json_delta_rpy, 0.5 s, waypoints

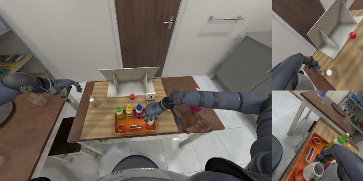R 364 -117 130, -1 0 -100, 4 100 0, 31, tips 15 22 124, 24 70 126, 6 68 126, -10 42 56, -22 42 51. L 479 301 269, 0 0 -100, -92 39 0, 60, tips 15 -9 125, 24 -84 126, 6 -84 126, -10 -40 66, -21 -39 59. Base. Camera 126 -7 702, 63 -6 -77, -9 -100 0

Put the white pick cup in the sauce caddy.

{"right": {"position": {"x": 0.4, "y": 0.0, "z": -46.5}, "rotation": {"roll": 0.0, "pitch": -0.2, "yaw": 0.0}, "grip": 0.17, "thumb": {"thumb_x": 2.1, "thumb_y": 20.2, "thumb_z": -5.7}, "index": {"index_x": -1.3, "index_y": -10.6, "index_z": -2.4}, "middle": {"middle_x": 0.4, "middle_y": -10.5, "middle_z": -3.4}, "ring": {"ring_x": -0.5, "ring_y": -0.5, "ring_z": 0.7}, "little": {"little_x": 0.4, "little_y": 0.0, "little_z": -0.1}}, "left": {"position": {"x": 0.3, "y": 0.0, "z": -0.3}, "thumb": {"thumb_x": 0.1, "thumb_y": 0.2, "thumb_z": 0.0}, "index": {"index_x": 0.0, "index_y": -0.2, "index_z": 0.0}, "middle": {"middle_x": 0.0, "middle_y": -0.2, "middle_z": 0.0}, "little": {"little_x": 0.3, "little_y": 0.0, "little_z": 0.1}}, "base": {"forward": -0.2, "left": 0.0, "turn_left": 0.0}}
